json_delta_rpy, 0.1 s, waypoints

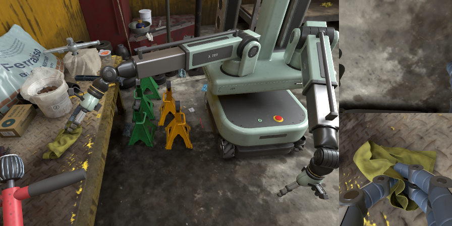R 373 -894 488, 52 -63 -57, -85 -35 -39, 0, tips 0 -5 147, 12 6 147, -12 7 148. L 566 -18 196, 0 0 -100, 0 -100 0, 126, tips 0 75 145, 12 -74 147, -12 -74 147. Camera 916 -546 1024, -73 3 -68, 8 100 -4

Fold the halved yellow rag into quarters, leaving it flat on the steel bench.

{"right": {"position": {"x": 5.4, "y": 3.9, "z": -0.1}, "rotation": {"roll": -7.3, "pitch": 9.5, "yaw": 15.2}, "thumb": {"thumb_x": 0.0, "thumb_y": 13.2, "thumb_z": -6.4}, "index": {"index_x": 0.0, "index_y": -9.3, "index_z": -4.1}, "middle": {"middle_x": 0.0, "middle_y": -11.0, "middle_z": -4.7}}, "left": {"position": {"x": 0.0, "y": 0.0, "z": -0.1}}}
